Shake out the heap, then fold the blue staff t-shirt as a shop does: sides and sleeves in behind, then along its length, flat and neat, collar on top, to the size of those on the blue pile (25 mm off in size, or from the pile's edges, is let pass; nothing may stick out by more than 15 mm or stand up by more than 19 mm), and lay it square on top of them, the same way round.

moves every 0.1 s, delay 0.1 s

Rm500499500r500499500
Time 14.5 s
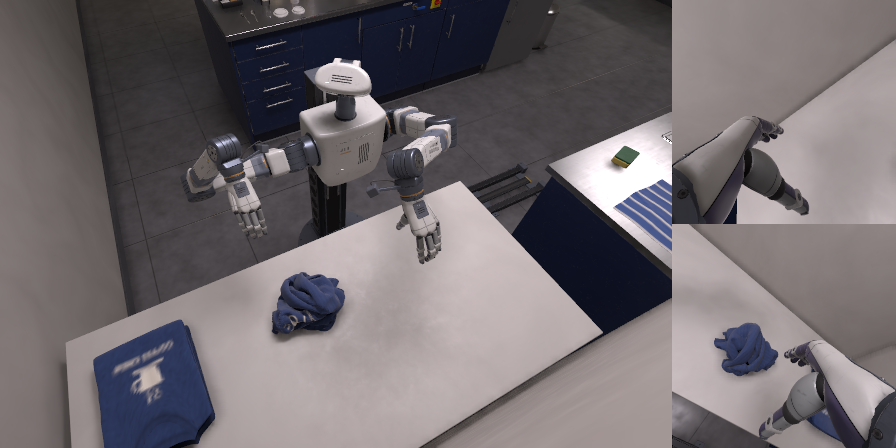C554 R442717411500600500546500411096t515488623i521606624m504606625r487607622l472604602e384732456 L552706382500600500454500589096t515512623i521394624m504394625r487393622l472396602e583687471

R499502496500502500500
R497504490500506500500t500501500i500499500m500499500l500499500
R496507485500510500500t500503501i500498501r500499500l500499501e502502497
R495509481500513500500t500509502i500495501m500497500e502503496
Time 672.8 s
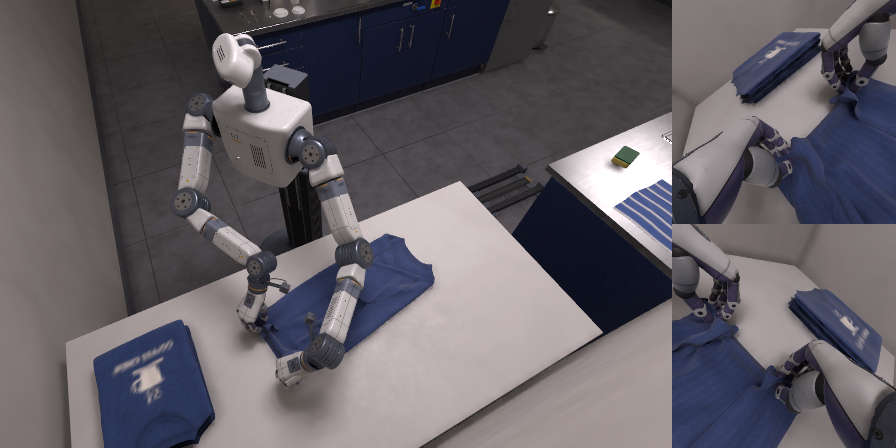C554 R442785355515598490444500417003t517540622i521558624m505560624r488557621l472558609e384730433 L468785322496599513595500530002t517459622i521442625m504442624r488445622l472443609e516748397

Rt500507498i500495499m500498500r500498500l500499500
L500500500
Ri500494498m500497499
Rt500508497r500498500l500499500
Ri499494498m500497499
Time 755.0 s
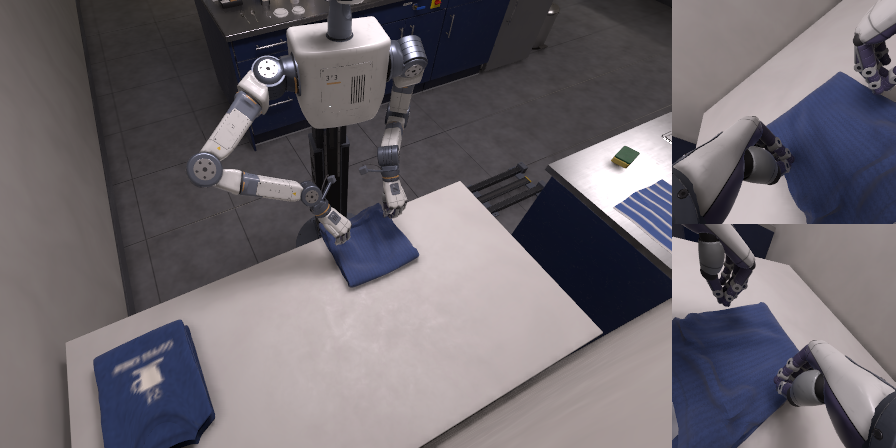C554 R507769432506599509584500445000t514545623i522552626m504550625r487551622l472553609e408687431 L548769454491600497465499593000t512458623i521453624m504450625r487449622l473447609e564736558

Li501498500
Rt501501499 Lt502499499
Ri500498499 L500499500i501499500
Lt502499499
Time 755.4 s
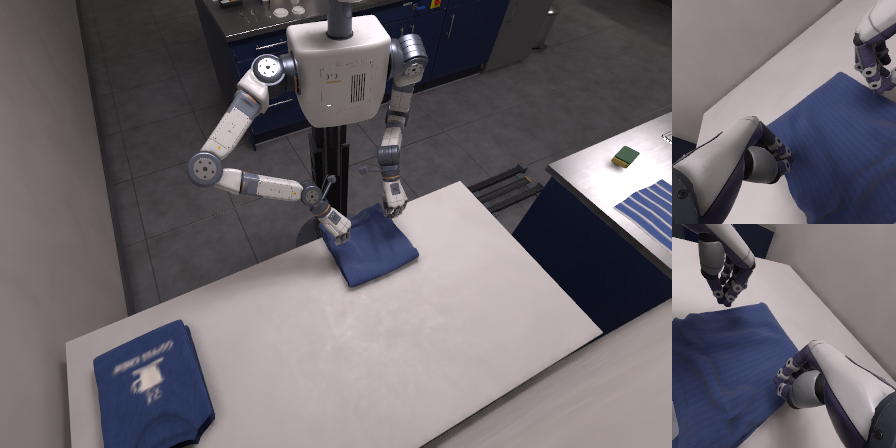C554 R507769432506599509584500445000t514543623i522552626m503550625r487551622l472553609e408687431 L548769454491600497464499593000t512458624i521452625m504449626r487449622l472447609e564736558

Lt502497499i500498500
Li501498500
R499500504498501498500t500499500i500500499m500502500r500501500l500501500 L499500503497500499500t502499500i501496501m500499500r500499500l500499500e505497507
R498499509496502496500t500494500i500504500m500505500r500505500l500504500 L498499507494501498500t501503500i501492501m500496500r500497500l500496500e510494514
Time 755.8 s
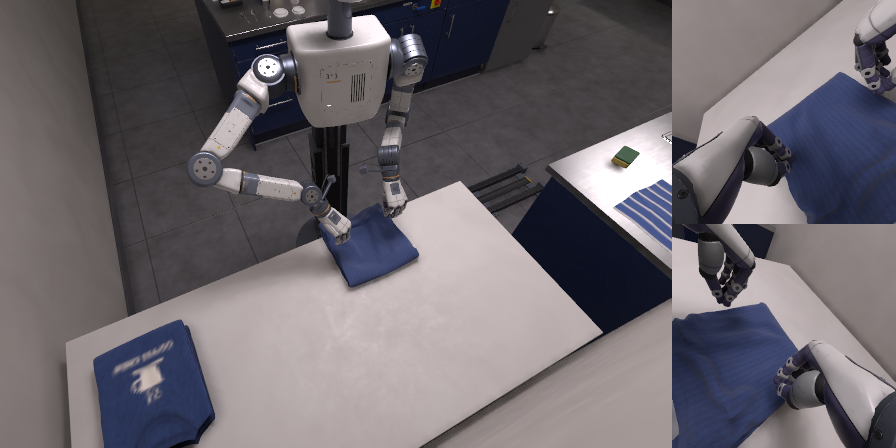C554 R507769432506599508584500445000t514543623i522552626m503550625r487551622l472553609e408687431 L548769454491600497464500593000t512459623i522453625m504450625r487449622l472447609e564736558

R497499512495502495500t500488501i501511501m500510501r500508499l500508500 L496499510493502497500t501510500i501485502m500490500r500492499l500492500e509491519
R497498513495502494500t500491501i500508501r500507500 L496498511493502497500t501505500i501490501m500495500r500495500l500495500
R497499511495502494500t500491501i499509500m501509500r500509500l501507500 L496498510492502497500t501509500i500488499m500491500r500491500l500491500
R497499511495502494500i499504500l501506500 L496499510492502497500t501505501i499494499m500495500r500494500l500494500
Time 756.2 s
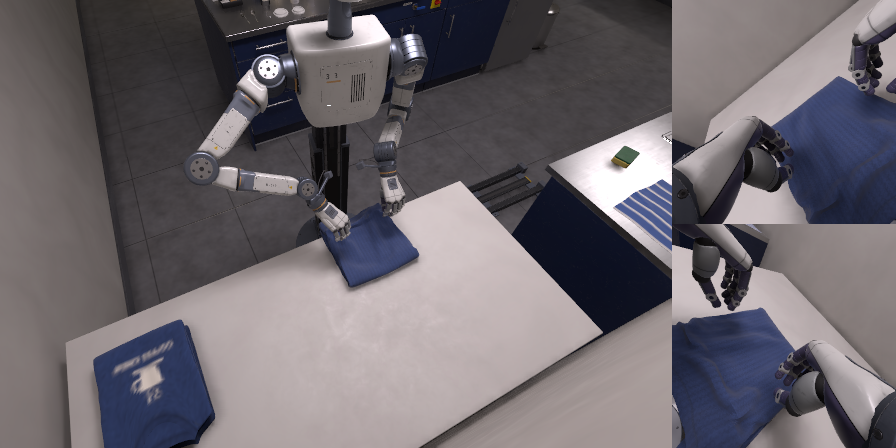C554 R506769436513599502582490443012t514533624i522561626m503559626r487559621l472561609e403692437 L547768458495599488467510594009t513466623i523442626m504442625r487442622l472440609e567733565

R497499511494502494500t501493501i499506500m500507500r500507500l500508500 L496500510493502497500t501508501i499492500m500492500r500491500l500492500
R496499512494502494500 L496499511493502498500r500495500
R496499512495502494500t501494500i500506500m500506500r500506500l500506500 L496499511493502498500t500506500i500494500m500493500r500493500l500493500
R496499511495502495500t500498500i500503500m500503500r500503500 L495499511492502497500t500503500i500497500m500496500r500497500l500496500
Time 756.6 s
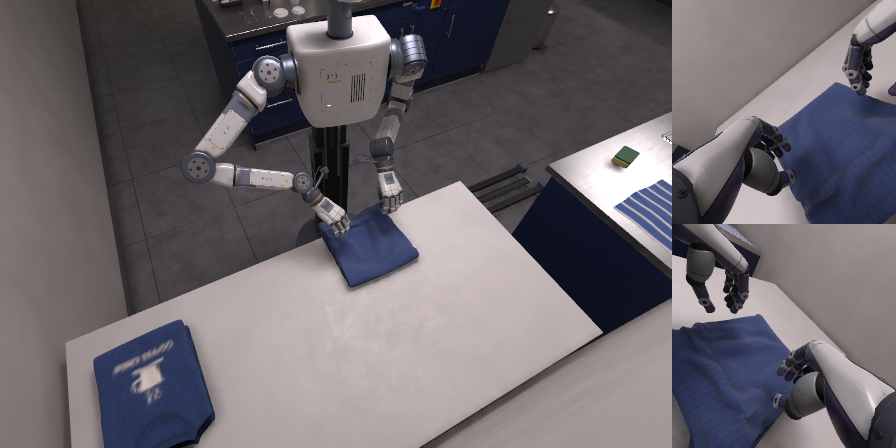C554 R505768440521598495579480442025t515527624i521567626m504566625r487567621l472569609e398696444 L546768461498598479470520593024t514473624i522433626m504434625r487433622l472432609e567728573

R496499511495502494500t500495500i500505499m500506500r500506500l500506500 L495500510492502497500t501505500i499495500m500494500r500494500l500494500
R496499511495502494500m500504500r500504500l500504500 L495500510493502497500r500496500
R495500511495502494500t500494500i500506500m500506500r500506500l500506500 L496499510493502497500t501506500i499494500m500494500r500494500l500494500
R495499511494502495500i500504500m500503500l500503500 L496499511493502498500t500504500i500497500m500497500r500497500l500497500
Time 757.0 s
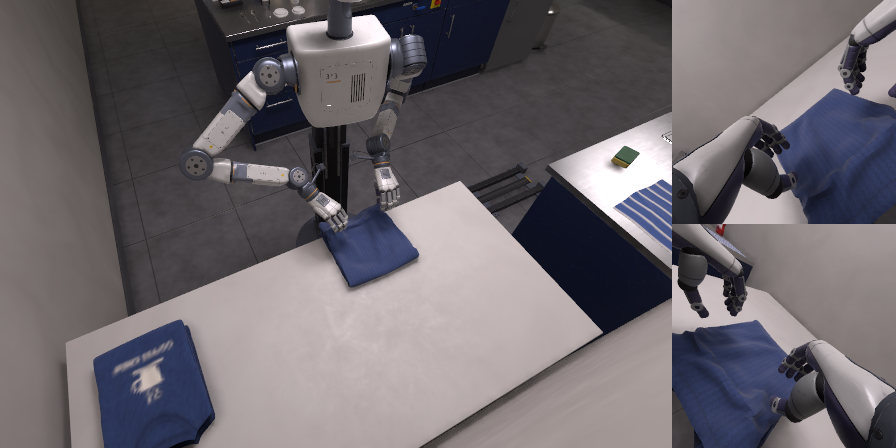C554 R503768445529595487575469442037t515521624i521573625m504573625r487573622l472575609e394700452 L544768465501595468474532591037t515479624i521427626m504427625r487427622l472424609e565722581

R495500511494502495500t500494500i500506500m500506500r500506500l500506500 L496499511492502498500t500506500i500494500m500494500r500494500l500494500
R495499511495502494500t500496500i500503500m500503500r500503500l500503500 L496500512492502497500t500504500i500497500m500497500r500496500l501497500e485484518
R494500511495503494500t500494500i500506500m500506500r500506500l500505500 L496500512493501497500t500507500i500494500m500494500r500493500l501494500e486485516
R494500512495502494500i500503500m500503500r500504500 L495499511493502497500t500504500i500497500m501497500r500497500l500497500e489485513
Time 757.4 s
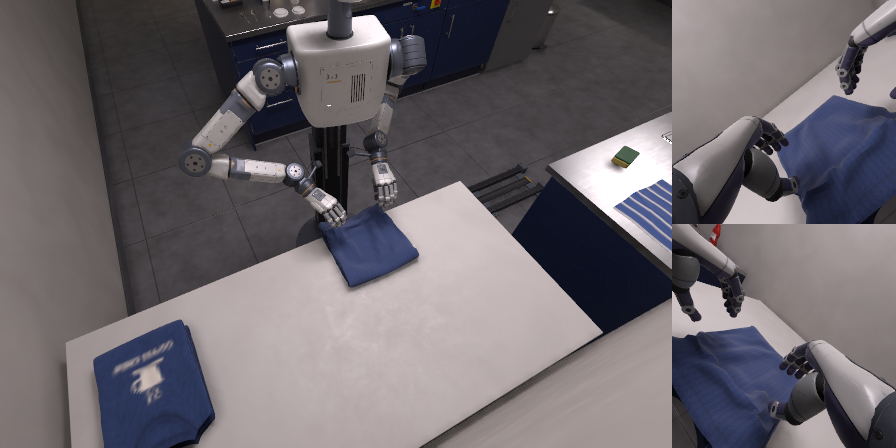C554 R501767449536591479570459442049t515515624i521579625m504579625r487579622l472581609e391702459 L542767470504591458478542588049t515485624i521421626m503421625r487420622l472419610e560716588

R495500512494502495500t500494500i500506500m500506500r500506500l500507500 L495500511493502497500t500506500i500493500m501494500r500494500l500494500e493486511
R494501512494501495500i500503500m500504500l500504500 L494502513493502498500i500496500m500496500r500497500l500497500e499488510
R493503513494501495500t501494500i500506500m500507500r500506500l500505499 L494503514493502498500t500506500i500494499m500493500r500494500l500495499
R492504514494501495500m500504500r500504500l500502499 L494504515493502498500m500496500
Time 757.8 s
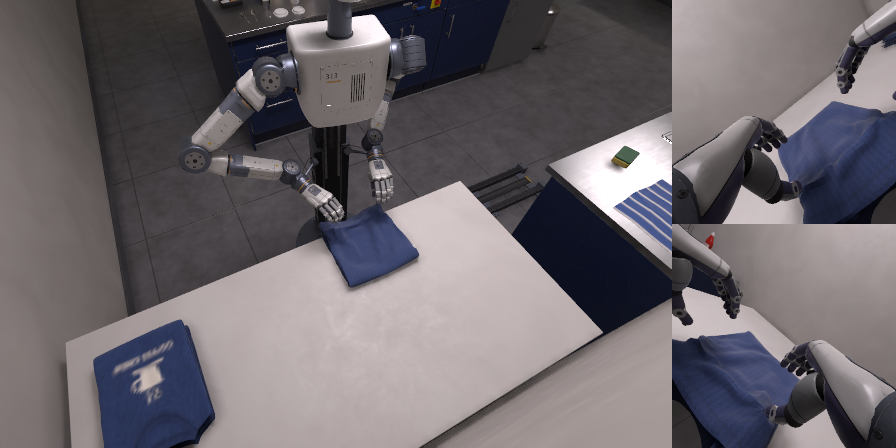C554 R499767453542586471566449445061t514509624i521585625m504585625r487586622l472588609e388704464 L540767474506586449482551584062t515491624i521415626m504415625r487415622l472412610e557711593

R492506514495501495500t500494500i500507500m500506500r500506500l500505498 L494506515492502498500t500506500i500494500m500494500r500494500l500495498
R492507514495501495500i500504500 L494507515492502498500
R491508514494501495500t500494500i500506500m500506500r500506500l501504499 L494508515492502498500t500506500i500494500m500494500r500494500l500495498
R491509513494501495500t500495500e502506505 L494508514493502498500
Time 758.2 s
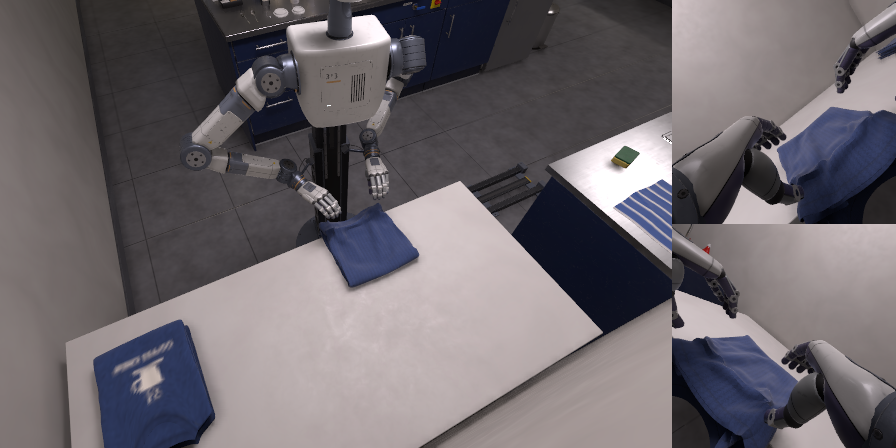C554 R495769458548580464561440448074t515502625i521592625m504592626r487592622l472593607e387705469 L537769480507580440486560579074t515498624i521408626m504408625r487408622l473410609e568710593

R492509511494501495500t500494500i500506500m500506500r500505500l500504498 L494509512493502498500t500506500i500495500m500494500r500494500l499493497
R493510509494501495500t500495500i500505500m500505500r500505500l499505498 L495510511493502497500i500496500l500495498
R495510508495501496500t500495500i500505500m500505500r500505500l499506497 L496510509493502497500t500505500i500495500m500495500r500495500l500495497
R497510506495501496500t500496500i500503500m500505500r500505500l500504498 L497510506493502498500t500504500i500496500m500495500r500495500l500495497
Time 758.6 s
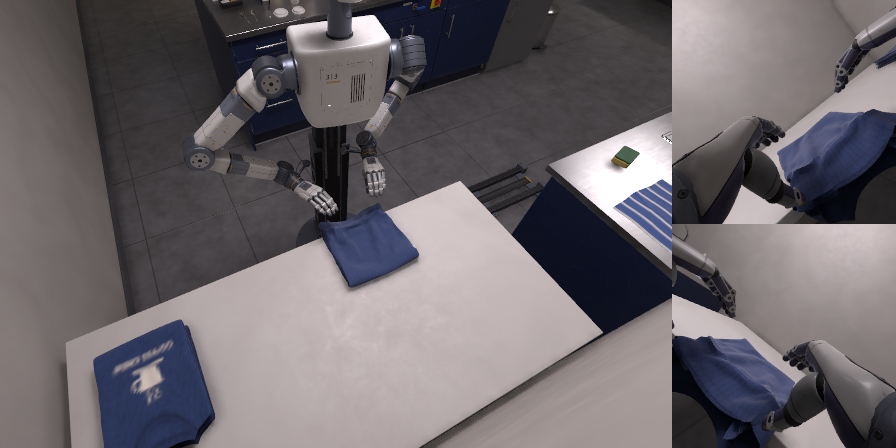C554 R492773463553573456556432452089t515495624i521599625m504599626r487599622l472599605e388708472 L535773485508573432490568572088t515504624i521402625m504402625r487401622l472402606e575712590

R498510504496501496500i500502500 L498511503495501499500t500504500i500497500
R499512503497500497500t500498500i500502500m500503500r500503500l500503498 L499512502497501500500t500503500i500498500m500497500r500497500l500499500
R500513501498500498500 L499513501498501500500
R499515501498500499500t500497499i499502499m500502499r500502500l499504498 L500515501498501500500t500502500i500498500m500498500r500498500l500499500
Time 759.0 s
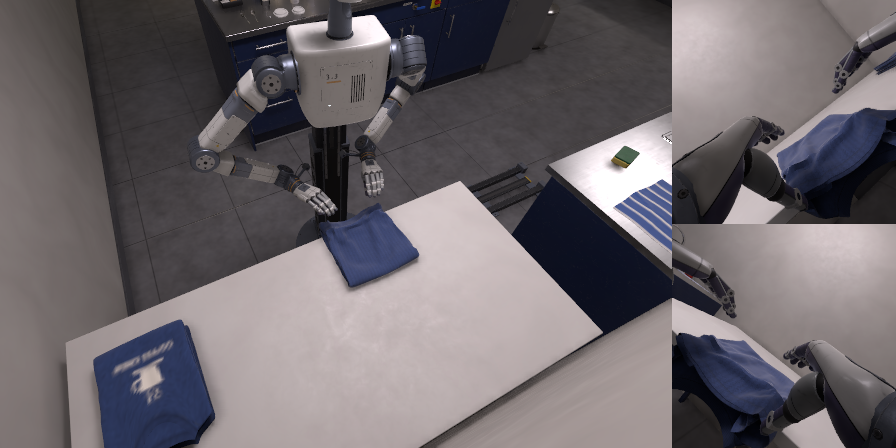C554 R492776464556568453552427455096t515491624i522603625m504603626r487603622l473600605e391712473 L534776486508568427492573568096t515509624i521397625m504397626r487397622l472398604e577715586

R499516500499500499500l499504498 L500516500497500500500t500502500l500498499e495508492
R500516501499500498500t500498499i500504499m500502500r500502500l499504498 L499516501498500500500t500502500i500497499m500497500r500498500l500497498
R500517500498500498500l500502499 L499517500498501499500
R500517500 L499517500498501499500
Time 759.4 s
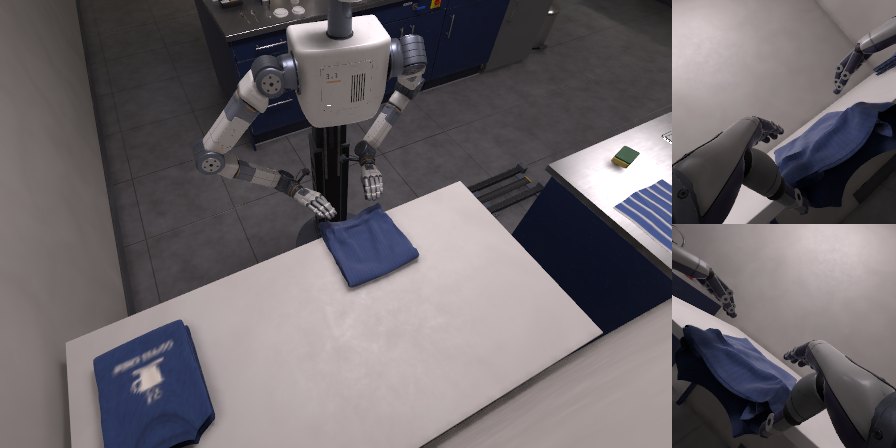C554 R492783464558566451550424457096t515489623i521604625m504606625r487606622l472604603e394715474 L534783486508565425493576565096t515511623i521394624m504394626r487394622l473397603e576719583

R500511500499500499500 L500511500
hold
L500501500
hold
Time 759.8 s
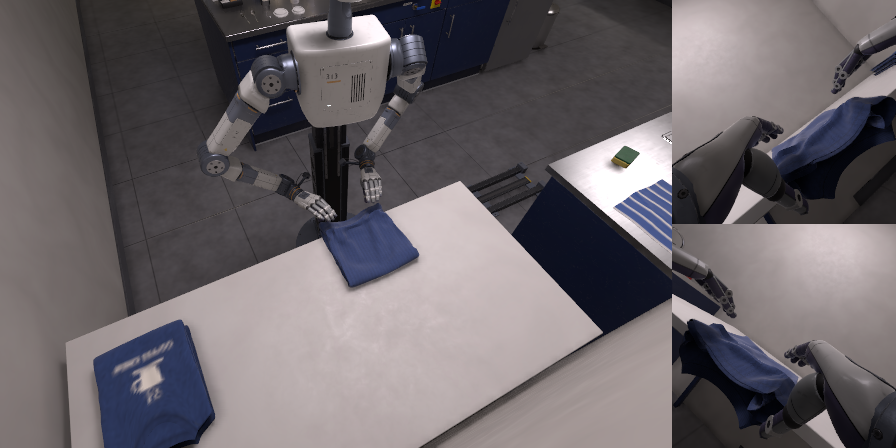C554 R492787464558564450549423458096t515488623i521606624m504606625r487607622l472604602e397718475 L534787486508564424494577564096t515512623i521394624m504393626r487393622l473398604e576721580

hold
R500501500
hold
hold
hold
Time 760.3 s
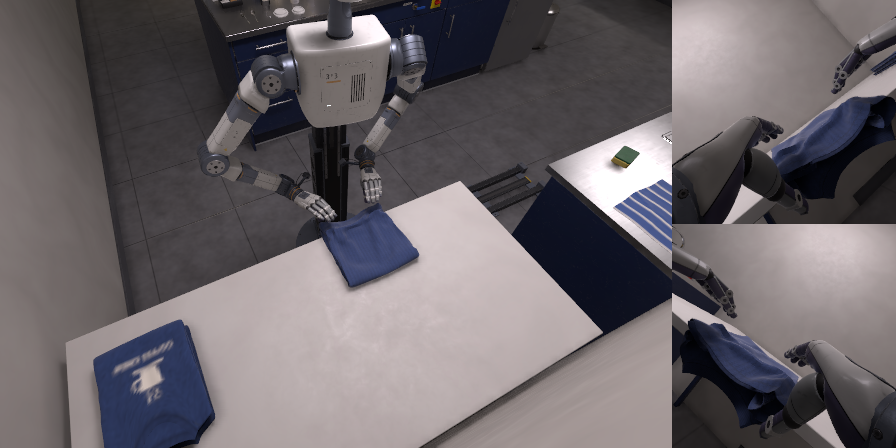C554 R492787464558564450549423458096t515488623i521606624m504606625r487607622l472604602e397718475 L534787486508564424494577564096t515512623i521394624m504393626r487393622l473398604e576721580

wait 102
R500501500
R501503500
R502505500
R502506501
R501506501
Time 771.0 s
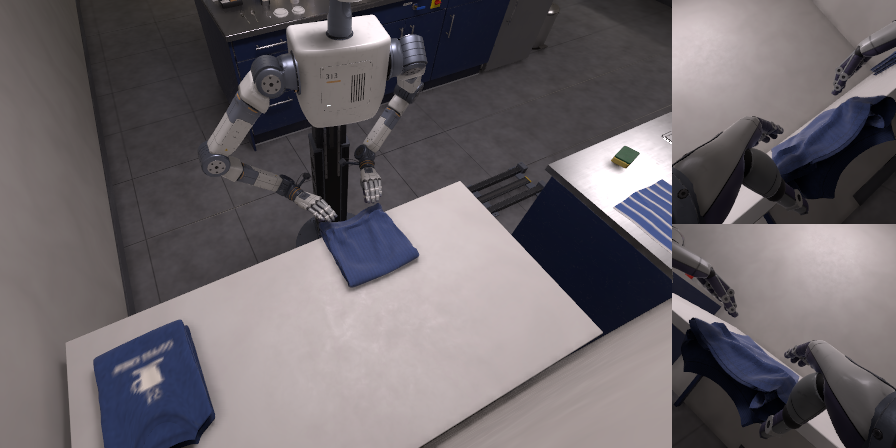C554 R492788464558564450549423458096t515488623i521606624m504606625r487607622l472604602e398719475 L534787486508564424494577564096t515512623i521394624m504393626r487393622l473398604e576721580

R501506500
R502506500
R503506499
R502506499
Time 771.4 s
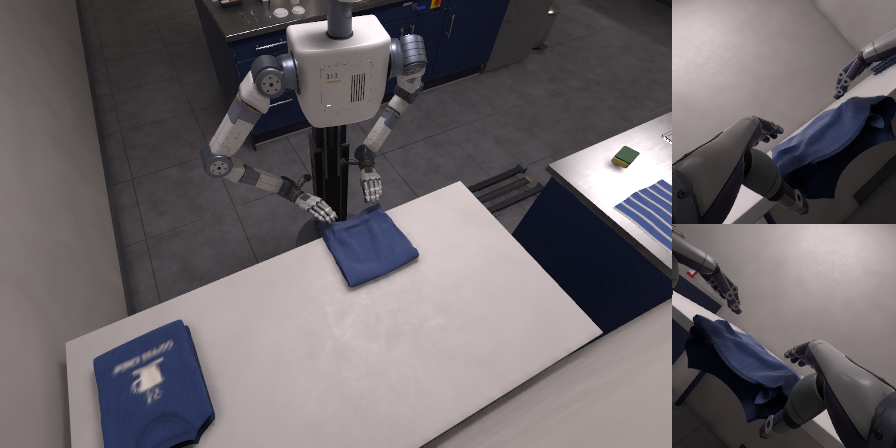C554 R493790464558564450549423458096t515488623i521606624m504606625r487607622l472604602e399720476 L534787486508564424494577564096t515512623i521394624m504393626r487393622l473398604e576721580

R502505499
R503505499
R503505499
R503505499
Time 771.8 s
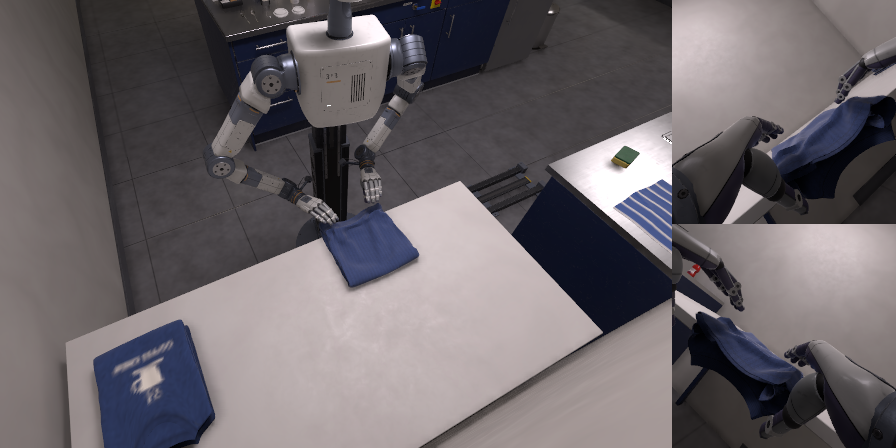C554 R494793464558564450549423458096t515488623i521606624m504606625r487607622l472604602e401722476 L534787486508564424494577564096t515512623i521394624m504393626r487393622l473398604e576721580

R504504498
R504504498
R505503497
R505501497
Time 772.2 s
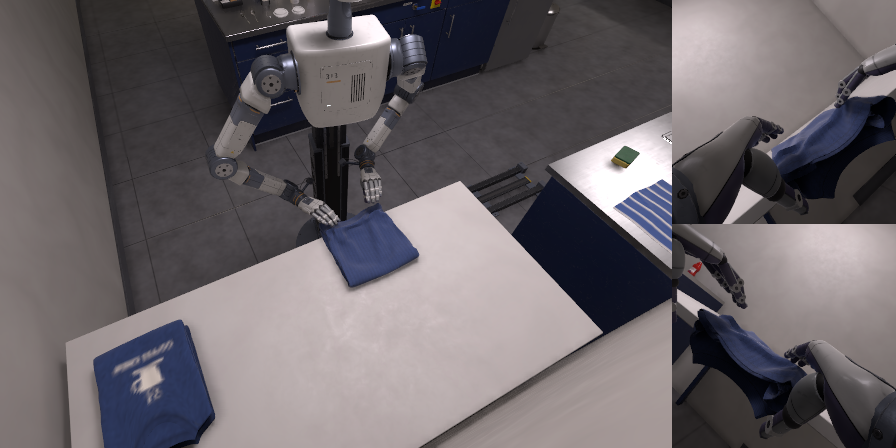C554 R495795463558564450549423458096t515488623i521606624m504606625r487607622l472604602e403723476 L534787486508564424494577564096t515512623i521394624m504393626r487393622l473398604e576721580

R505500496
R504501496
R504501496
R504501496
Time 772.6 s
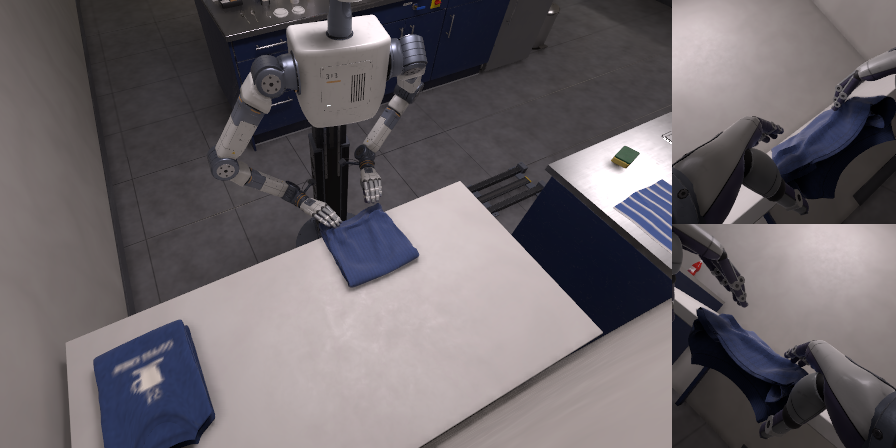C554 R497795462558564450549423458096t515488623i521606624m504606625r487607622l472604602e404724476 L534787486508564424494577564096t515512623i521394624m504393626r487393622l473398604e576721580

R504500495
R504500495
R504500495
R504500496
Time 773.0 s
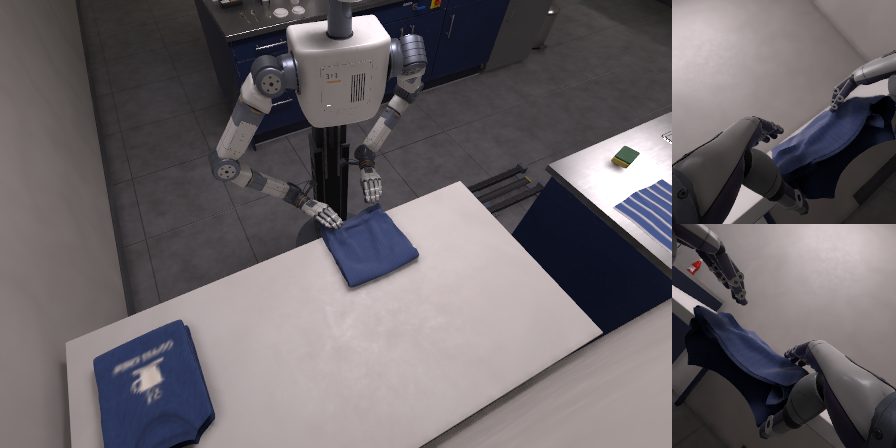C554 R499795460558564450549423458096t515488623i521606624m504606625r487607622l472604602e405724475 L534787486508564424494577564096t515512623i521394624m504393626r487393622l473398604e576721580

R504500496
R504500495
R503500495
R503499495
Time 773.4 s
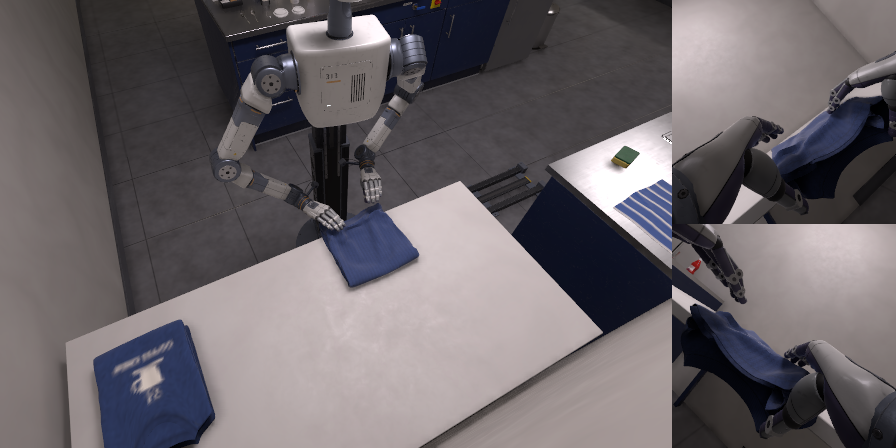C554 R500795459558564450549423458096t515488623i521606624m504606625r487607622l472604602e406725474 L534787486508564424494577564096t515512623i521394624m504393626r487393622l473398604e576721580

R503498495
R503498495
R503498495
R503497495
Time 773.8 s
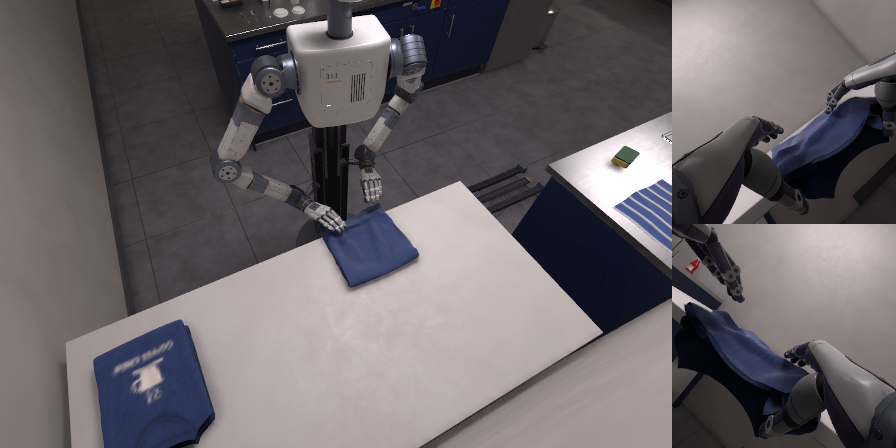C554 R502795457558564450549423458096t515488623i521606624m504606625r487607622l472604602e406725473 L534787486508564424494577564096t515512623i521394624m504393626r487393622l473398604e576721580

R503497495
hold
hold
hold
